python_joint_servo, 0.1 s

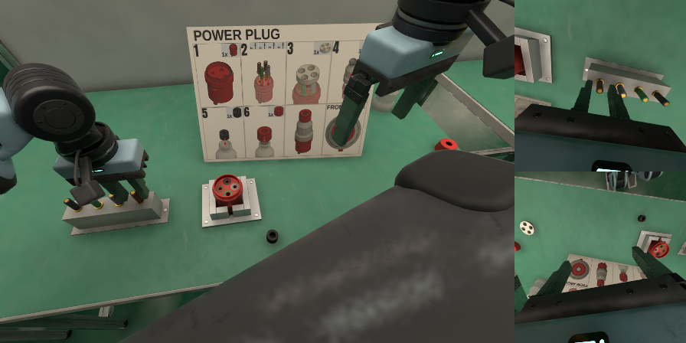R joints 25 126 24 135 130 -78 49, 313 -299 240, 0 0 -100, 0 100 0, 110. L joints 119 25 -92 101 92 -89 56, 482 76 85, 0 0 -100, 34 94 0, 29. Torso joints 407. Camera 178 -35 453, 52 -28 -81, -48 -88 0
right.servo_j([0.438, 2.196, 0.413, 2.363, 2.262, -1.364, 0.863])
right.gripper.move(0.110)
left.servo_j([2.078, 0.438, -1.609, 1.762, 1.605, -1.545, 0.974])
left.gripper.move(0.029)
torso.move(0.407)

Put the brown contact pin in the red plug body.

left.servo_j([2.069, 0.439, -1.613, 1.767, 1.596, -1.538, 0.979])
